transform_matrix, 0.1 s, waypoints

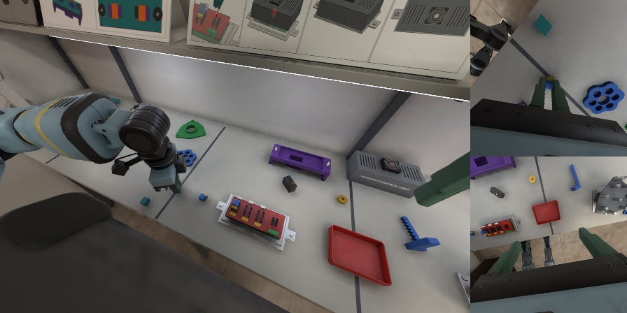R 383 -200 258, 0 0 -100, 0 -100 0, 110. L 369 277 23, -1 1 -100, 83 55 0, 13. Base. Head 23 49. Camera 218 30 421, 61 26 -75, 39 -92 0
right matrix: 1.000 -0.001 0.000 0.383 -0.001 -1.000 0.000 -0.200 0.000 0.000 -1.000 0.258; gripper: 0.110
left matrix: -0.554 0.833 -0.006 0.369 0.833 0.554 0.005 0.277 0.008 -0.003 -1.000 0.023; gripper: 0.013
base: 0.000 0.000 0.000
head: 0.398 0.848

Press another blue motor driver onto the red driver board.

left matrix: -0.554 0.832 -0.008 0.370 0.832 0.554 0.009 0.269 0.012 -0.002 -1.000 0.043; gripper: 0.007
head: 0.387 0.846
